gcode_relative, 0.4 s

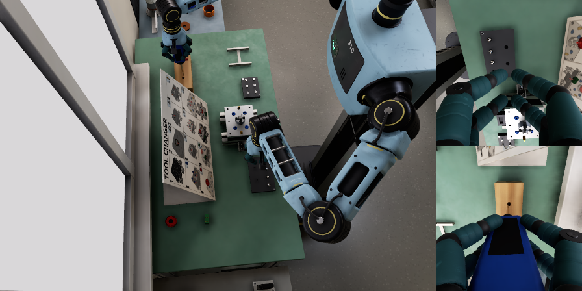R 589 -278 1064, -1 0 -100, 100 2 -1, 19, tips 20 -15 127, 19 20 130, -19 24 130, -19 -27 130. L 341 146 1033, 0 1 -100, 100 -7 0, 3, tips 19 10 131, 19 -10 131, -19 -9 131, -19 10 131. Base. Camera 482 577 2106, -1 -41 -91, -100 8 -2

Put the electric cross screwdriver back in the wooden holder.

T1 G91 G1 X0.1 Y1.0 Z-4.4 A0.4 B-0.8 C0.0 S3.9
T2 G91 G1 X0.0 Y0.0 Z0.0 A0.0 B0.0 C0.0 S3.3
